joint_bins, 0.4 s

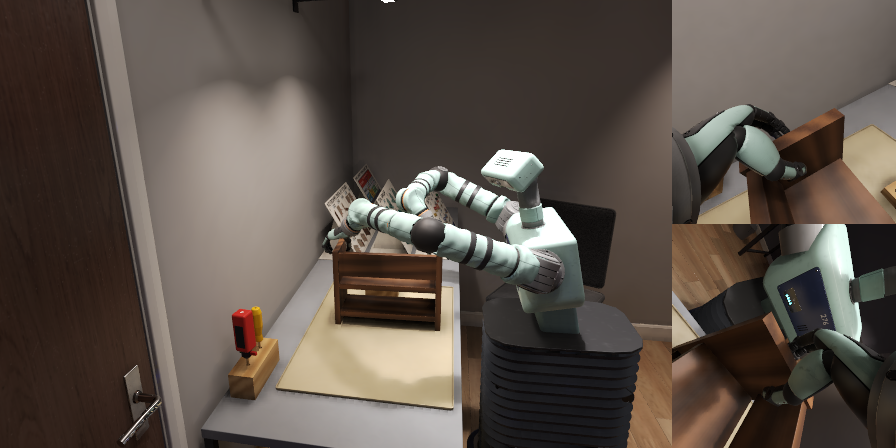R joints 121 49 -83 103 -54 95 37, 352 3 240, -1 34 -94, -100 -2 0, 44, tips 12 11 104, 18 68 105, 3 68 105. L joints 121 45 -94 73 -100 55 -125, 678 14 250, 1 -42 -91, -100 -2 0, 44, tips 12 -11 104, 18 -68 105, 4 -68 105. Torso joints 170. Base. Camera 338 1479 821, 22 -93 -31, -98 -22 -4

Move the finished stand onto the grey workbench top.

126 126 126 128 127 127 125 141 128 128 128 128 128 128 128 128 128 125 127 123 131 127 120 135 140 128 128 128 128 128 128 128 128 128 129 128 128 128
